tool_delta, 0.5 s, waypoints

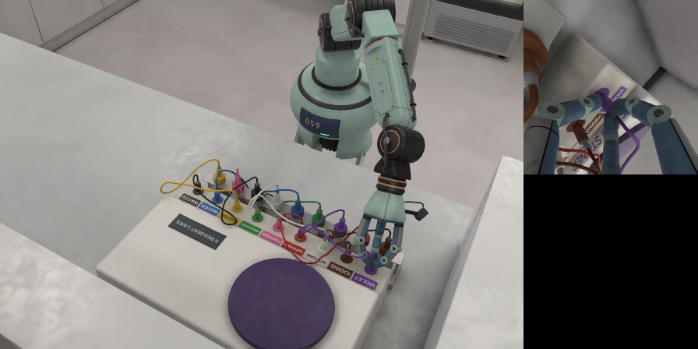R 245 883 641, -20 76 -62, -24 -65 -72, 12, tips 0 -20 147, 9 6 145, -9 6 144. Base. Camera 1027, 1 70 71, 100 -1 0

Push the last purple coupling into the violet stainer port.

R500503496501500500488t500499500i491494495m510495495 B500500500
